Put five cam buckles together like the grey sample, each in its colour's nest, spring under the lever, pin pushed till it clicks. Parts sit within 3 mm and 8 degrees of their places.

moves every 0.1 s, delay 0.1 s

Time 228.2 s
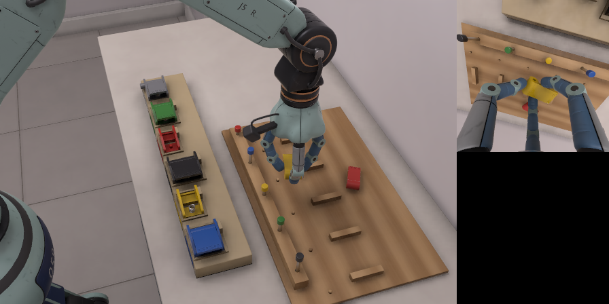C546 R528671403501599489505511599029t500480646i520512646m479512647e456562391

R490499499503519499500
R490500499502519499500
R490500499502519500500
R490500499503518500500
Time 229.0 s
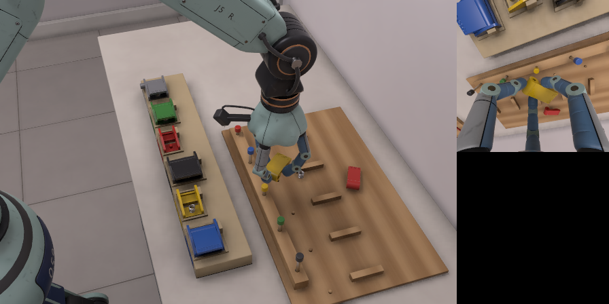C546 R519671402499600496559503581029t500480646i520512646m479512647e450557388

R489500498503518499500
R489500499502519499500
R490500500501518499500
R490500500501518498500
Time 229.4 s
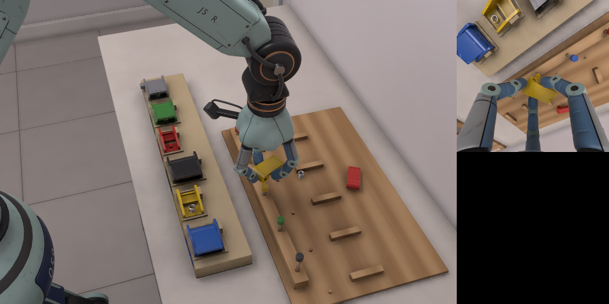C546 R514671402501600500579499562029t500480646i521512646m480512646e447554386

R489500500501518498500
R489499499501519497500
R489499499500519497500
R489500499500519498500
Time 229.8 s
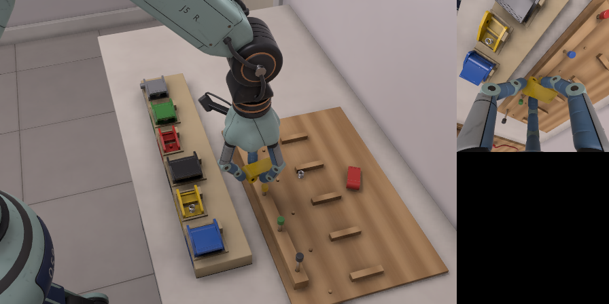C546 R510671401505600501593495537029t500480646i521512646m480512646e442551386

R489500500501518498500
R489500499501518498500
R489500499501519498500
R489500499501518498500
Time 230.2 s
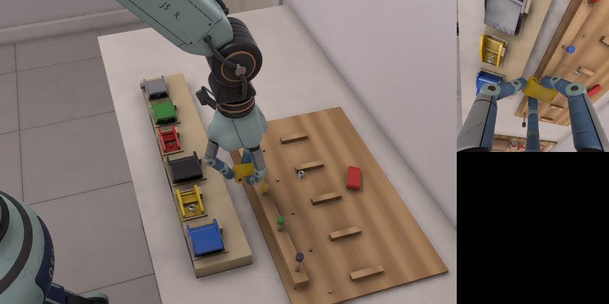C546 R505671401508600500599492510029t500480646i521512646m480512646e438549385

R489500500500518498500
R489500500500518498500
R490500500500518498500
R490499499499519498500
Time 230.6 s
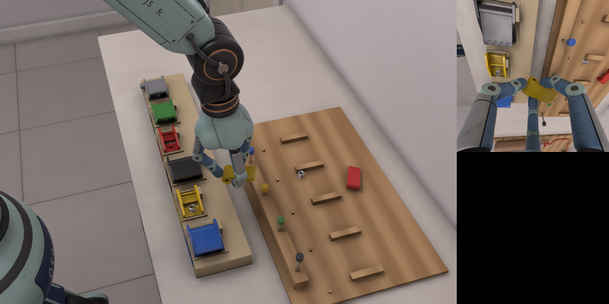C546 R500671401511599498598489482029t500480646i521512646m480512646e434547385

R490499499499519498500t500502499i492497497m508498497
R489500500499519498500
R489500500498519498500
R489500500498518498500i493498497m507498497
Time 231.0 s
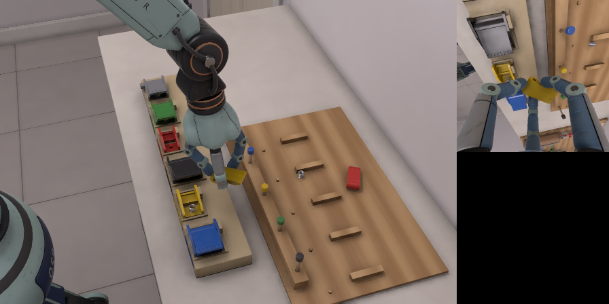C546 R496671401513599492588485456029t500479646i521512646m480512646e431546386

R490500500499518498500
R489500500499519498500
R489500500498519498500
R490500500498518498500
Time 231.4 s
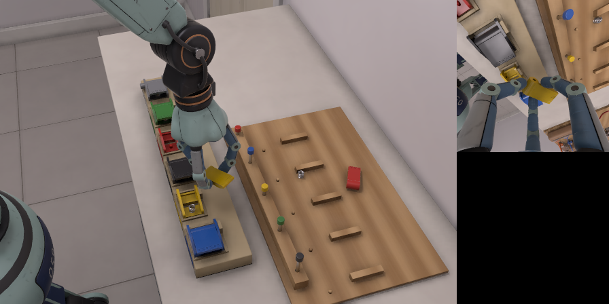C546 R491671400513598487572481433029t500479646i521512646m480512646e429545386

R490500500498519498500
R490502499499519498500
R490505499499518499500
R490510500498517499500
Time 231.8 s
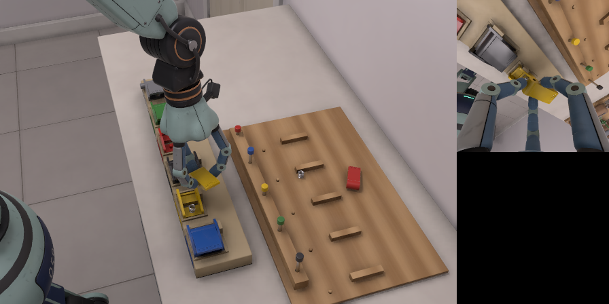C546 R487672400512597481550478416029t500480646i521512646m480512646e428545387

R491514501498516499500m507498498
R493515501499513499500
R495515500499508499500i492498497
R498511500499504500500
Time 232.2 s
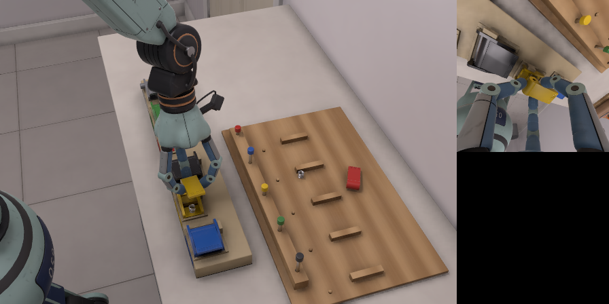C546 R483677400508597476531475408029t500480646i520512646m480512646e433547390

R499506500
hold
hold
R500500500
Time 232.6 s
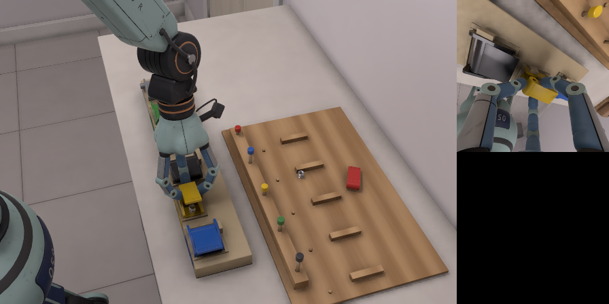C546 R482680400508597476529474408029t500480646i520512646m479512646e434548391

hold
R500500500500501500500
R500501500
R500501500499502500500
R501501500
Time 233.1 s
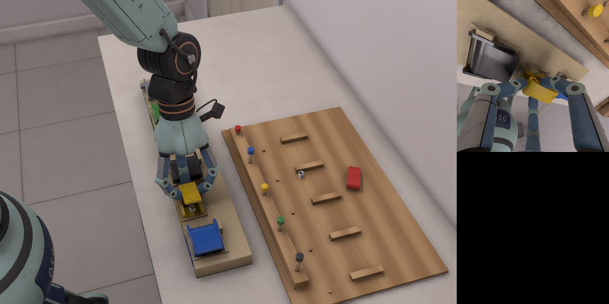C546 R482680400507597475527474407029t500480646i520512646m479512646e435548391

R501501500
hold
hold
R499500500
R498500500
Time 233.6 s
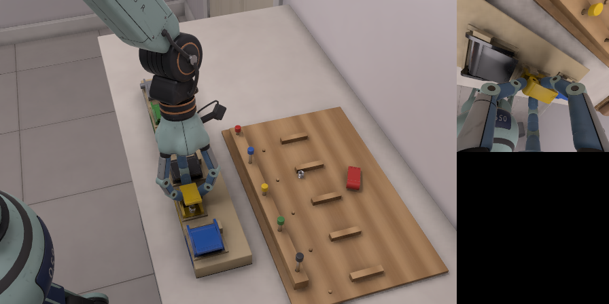C546 R483681400507596475527474407029t500480646i520512646m479512646e435549392

Rm508498497
hold
Ri493498497
Rm507498497
hold
